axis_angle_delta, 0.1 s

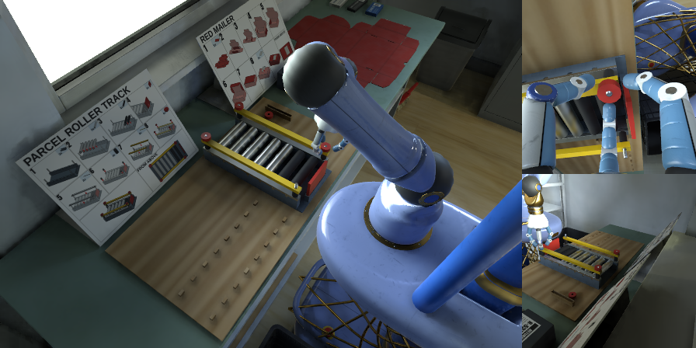R 326 -141 120, 0 1 -100, -75 66 1, 40, tips 0 -28 146, 24 14 147, -24 14 147. Base. Camera 78 549 900, 35 -50 -79, -82 -57 0

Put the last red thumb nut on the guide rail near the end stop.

position: 0.1 0.0 1.9; rotation: -0.01 -0.01 1.00 0.5; gripper: 3.9; thumb: 0.0 0.0 0.0; index: 0.0 0.0 0.1; middle: 0.0 0.1 0.0
base: 0.0 0.0 0.0
